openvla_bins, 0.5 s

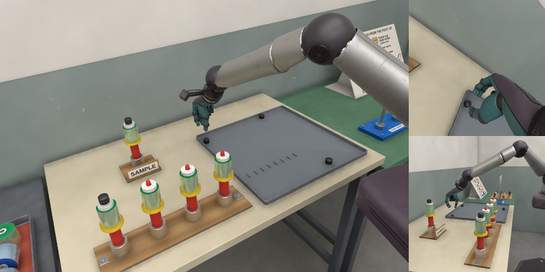R -6 -40 1068, 7 85 53, -43 -45 78, 29, tips 15 25 124, 23 69 125, 6 69 125, -10 40 66, -21 39 60. Base. Camera 628, -7 -84 -53

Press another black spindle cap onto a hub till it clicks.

132 140 141 129 132 131 79 128 128 128 128 128 128 128 128 128 128 128 128 128 128 128 128 128 128
